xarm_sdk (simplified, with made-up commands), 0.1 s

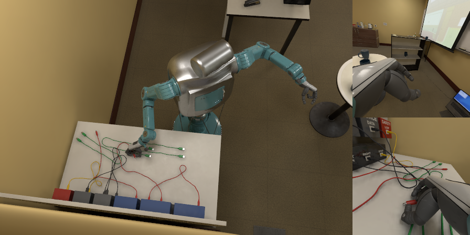R 202 -587 4, 47 -30 -83, -53 -85 0, 15, tips 17 26 107, 17 69 108, 7 44 74. L 391 559 231, 69 -32 -64, -42 -91 0, 17, tips 15 -25 124, 15 -69 125, 6 -43 74. Base. Camera 755 -426 1781, -36 11 -92, 39 92 -4
right.set_servo_cartesian([202.1, -586.6, 3.7, 179.9, -34.0, -32.0])
right.set_gripper_position(136)
right.move_thumb(17.2, 25.7, 106.6)
right.move_index(17.2, 68.7, 108.0)
right.move_middle(6.6, 43.6, 73.8)
left.set_servo_cartesian([390.8, 559.1, 231.4, 179.7, -49.9, -24.7])
left.set_gripper_position(148)
left.move_thumb(14.9, -24.7, 124.4)
left.move_index(15.2, -69.4, 125.4)
left.move_middle(6.3, -43.4, 73.7)
base.move(0.0, 0.0, 0.0)

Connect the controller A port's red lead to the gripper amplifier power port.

right.set_servo_cartesian([199.9, -585.5, -4.4, 179.9, -34.0, -32.0])
right.set_gripper_position(134)
right.move_thumb(17.2, 25.7, 106.7)
right.move_index(17.2, 68.8, 107.9)
right.move_middle(6.6, 43.6, 73.9)
left.set_servo_cartesian([390.8, 559.0, 231.7, 179.7, -49.9, -24.7])
left.set_gripper_position(150)
left.move_thumb(14.4, -24.8, 124.7)
left.move_index(15.1, -69.0, 125.4)
left.move_middle(5.8, -43.5, 73.3)
